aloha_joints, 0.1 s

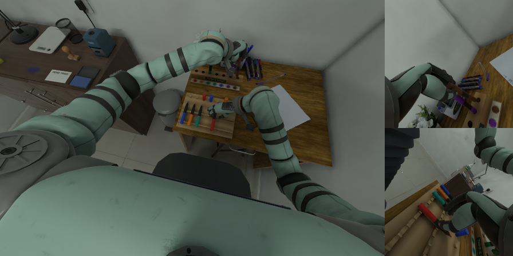R joints 24 15 -24 112 85 -101 -14, 386 -17 65, 7 14 -99, 1 99 15, 24, tips 13 21 104, 18 57 105, 3 58 105. L joints 63 24 -49 89 44 -58 51, 598 -60 176, 29 -25 -92, -75 54 -38, 10, tips 13 -28 105, 20 -51 106, 5 -51 105. Torso joints 230. Base. Camera 126 14 577, 33 11 -94, 22 -97 -3
[1.100, 0.427, -0.861, 1.547, 0.768, -1.013, 0.896, 0.12, 0.013, -0.028, 0.105, 0.020, -0.051, 0.106, 0.005, -0.051, 0.105, 0.416, 0.262, -0.420, 1.957, 1.477, -1.757, -0.253, 0.29, 0.013, 0.021, 0.104, 0.018, 0.057, 0.105, 0.003, 0.058, 0.105, 0.230, 0.000, 0.000, 0.000]

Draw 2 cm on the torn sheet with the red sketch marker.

[1.100, 0.426, -0.861, 1.548, 0.768, -1.015, 0.897, 0.00, 0.014, -0.034, 0.103, 0.020, -0.048, 0.105, 0.006, -0.049, 0.105, 0.424, 0.255, -0.426, 1.909, 1.514, -1.764, -0.241, 0.29, 0.013, 0.021, 0.104, 0.018, 0.057, 0.105, 0.003, 0.057, 0.105, 0.230, 0.000, 0.000, 0.000]
